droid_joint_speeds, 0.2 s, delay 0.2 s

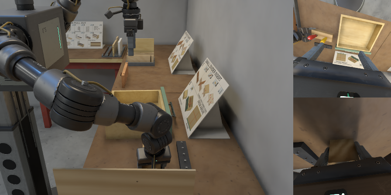R joints 78 42 -106 79 -52 17 29, 536 -280 849, -7 41 -91, -98 -18 0, 75. L joints 142 -6 -121 95 -47 48 -164, 457 -23 1230, 0 0 -100, 0 100 0, 110. Torso joints 804. Base. Camera 530 -995 1469, -1 91 -42, 100 2 0

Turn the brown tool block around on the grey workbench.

[0.03, -0.08, -0.07, -0.16, -0.04, 0.12, -0.19, 0.40, 0.00, 0.00, 0.00, -0.01, 0.00, 0.00, 0.00, 0.00, 0.000, 0.000, 0.000, 0.00]
